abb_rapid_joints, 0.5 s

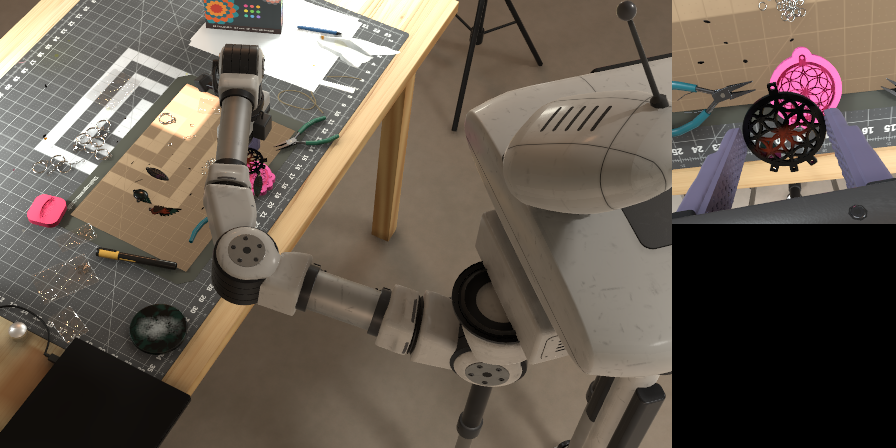R joints 26 97 85 83 84 95 110, 464 -538 843, 0 -1 -100, -63 -77 0, 60. Torso joints 505. Camera 724 704 2338, -20 -57 -80, -96 29 3
MoveAbsJ [25.8,96.6,85.4,82.7,84.4,95.2,110.2], vmax, fine, tool0;
g_MoveTo 59.7;
Set_torso [505.2];

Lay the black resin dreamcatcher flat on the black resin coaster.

MoveAbsJ [14.5,97.5,84.3,92.2,82.3,95.2,90.2], vmax, fine, tool0;
g_MoveTo 53.0;
